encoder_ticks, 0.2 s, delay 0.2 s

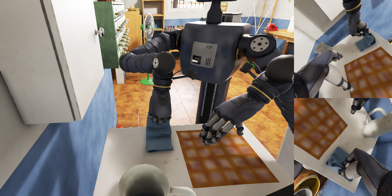R joints 78 7 -72 85 65 -98 24, 506 39 933, -21 -40 -89, 64 63 -44, 0, tips 16 33 126, 17 50 125, 6 45 63, -10 43 56, -22 42 51. L joints 35 42 -5 117 66 -98 -4, 498 260 986, 4 -3 -100, -79 62 -5, 96, tips 15 12 123, 21 -106 124, 4 -106 125, -13 -107 122, -28 -104 102. Torso joints 643. Camera 923 362 1321, -64 -60 -48, -67 74 -2
2934,2124,1225,3017,2787,934,2322,0,16,33,126,17,50,125,6,45,63,-10,43,56,-22,42,51,2443,2525,1990,3382,2801,933,2007,96,15,12,123,21,-106,124,4,-106,125,-13,-107,122,-28,-104,102,643

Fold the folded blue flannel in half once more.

2957,2038,1185,2841,2826,919,2253,0,17,55,117,20,31,117,6,44,63,-10,43,56,-21,41,52,2444,2525,1989,3384,2800,932,2009,96,15,12,123,21,-106,124,4,-106,125,-13,-107,122,-28,-104,102,643
